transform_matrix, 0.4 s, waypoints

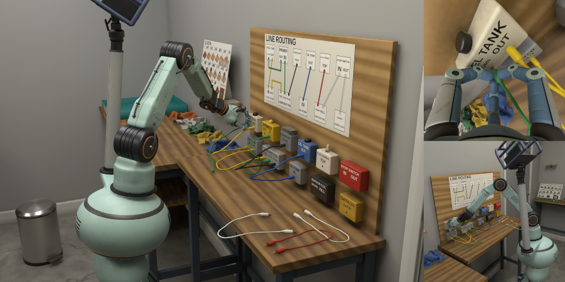R 566 365 155, 79 13 -60, -59 -10 -80, 9, tips 0 -10 132, 12 7 134, -12 6 133. Base. Camera -290 -1508 714, 33 90 -29, 94 -35 -2
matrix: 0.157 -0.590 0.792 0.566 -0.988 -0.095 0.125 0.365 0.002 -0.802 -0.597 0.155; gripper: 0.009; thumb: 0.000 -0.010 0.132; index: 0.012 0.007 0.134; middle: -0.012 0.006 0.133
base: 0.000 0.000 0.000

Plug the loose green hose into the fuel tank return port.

matrix: 0.149 -0.538 0.829 0.573 -0.989 -0.082 0.124 0.365 0.001 -0.839 -0.545 0.157; gripper: 0.000; thumb: 0.000 -0.006 0.133; index: 0.009 0.006 0.133; middle: -0.010 0.006 0.132
